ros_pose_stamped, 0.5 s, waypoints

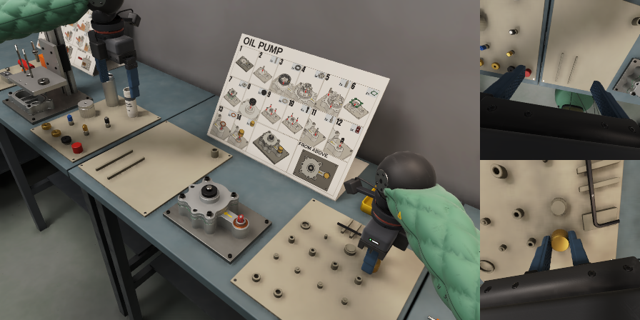R 770 -302 805, 0 0 -100, 100 0 0, 28. L 699 360 982, -1 0 -100, 0 -100 0, 110. Base. Camera 251 -380 1388, 62 50 -61, 64 -77 3
right_pose: {position: {x: 0.7696, y: -0.3019, z: 0.8054}, orientation: {x: -0.707, y: -0.707, z: -0.001, w: 0.001}}
right_gripper: {position: 0.0285}
left_pose: {position: {x: 0.6986, y: 0.3601, z: 0.9817}, orientation: {x: -1.000, y: -0.001, z: 0.003, w: 0.002}}
left_gripper: {position: 0.1099}
base: {forward: 0.0000, left: 0.0000, turn_left: 0.000}

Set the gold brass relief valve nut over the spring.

right_pose: {position: {x: 0.7705, y: -0.3011, z: 0.8411}, orientation: {x: -0.707, y: -0.707, z: -0.001, w: 0.001}}
right_gripper: {position: 0.0236}
left_pose: {position: {x: 0.6985, y: 0.3598, z: 0.9818}, orientation: {x: -1.000, y: -0.001, z: 0.003, w: 0.001}}
base: {forward: 0.0001, left: 0.0000, turn_left: 0.000}
